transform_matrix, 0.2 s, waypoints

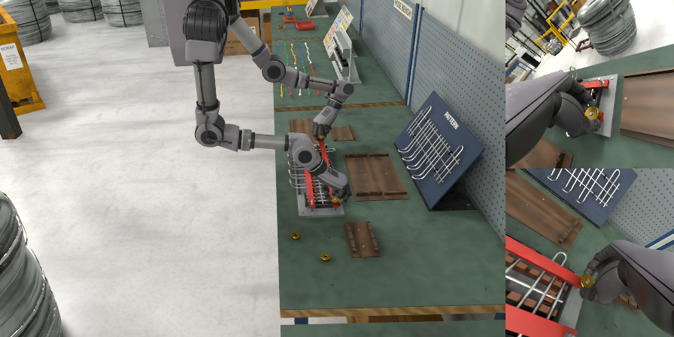R 418 -236 63, 0 0 -100, 100 -9 0, 22, tips 15 28 124, 22 66 125, 5 65 125, -12 43 56, -28 40 51. L 426 229 62, 0 0 -100, 80 59 0, 22, tips 15 -27 124, 22 -64 126, 5 -64 125, -12 -42 56, -28 -40 51. Base. Camera 213 -1456 955, -5 85 -52, 100 1 -7
right matrix: 0.088 0.996 0.004 0.418 0.996 -0.088 0.004 -0.236 0.004 0.003 -1.000 0.063; gripper: 0.022; thumb: 0.015 0.028 0.124; index: 0.022 0.066 0.125; middle: 0.005 0.065 0.125; ring: -0.012 0.043 0.056; little: -0.028 0.040 0.051
left matrix: -0.594 0.805 -0.003 0.426 0.805 0.594 0.002 0.229 0.003 -0.001 -1.000 0.062; gripper: 0.022; thumb: 0.015 -0.027 0.124; index: 0.022 -0.064 0.126; middle: 0.005 -0.064 0.125; ring: -0.012 -0.042 0.056; little: -0.028 -0.040 0.051
base: 0.000 0.000 0.000

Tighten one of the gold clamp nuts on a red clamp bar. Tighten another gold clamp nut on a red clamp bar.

right matrix: 0.070 0.998 0.004 0.420 0.998 -0.070 0.004 -0.237 0.004 0.003 -1.000 0.064; gripper: 0.008; thumb: 0.015 0.032 0.123; index: 0.022 0.064 0.124; middle: 0.005 0.064 0.124; ring: -0.012 0.042 0.057; little: -0.027 0.040 0.051
left matrix: -0.601 0.800 -0.003 0.427 0.800 0.601 0.002 0.227 0.003 -0.001 -1.000 0.063; gripper: 0.008; thumb: 0.015 -0.031 0.123; index: 0.022 -0.061 0.125; middle: 0.005 -0.062 0.124; ring: -0.012 -0.043 0.056; little: -0.027 -0.040 0.051
